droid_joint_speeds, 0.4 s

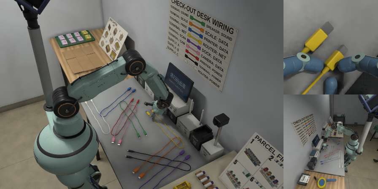R joints 7 58 91 50 42 -75, 540 59 8, 3 50 -87, 90 37 25, 24, tips 0 -20 133, 17 10 132, -17 10 132. Torso joints 322. Base. Camera -78 -919 1112, 36 68 -63, 88 -47 0

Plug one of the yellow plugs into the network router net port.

[0.00, 0.01, 0.00, 0.01, -0.01, -0.02, 0.93, 0.000, 0.019, 0.001, -0.015, -0.009, -0.002, 0.017, -0.009, 0.001, 0.000, 0.000, 0.000, 0.000]
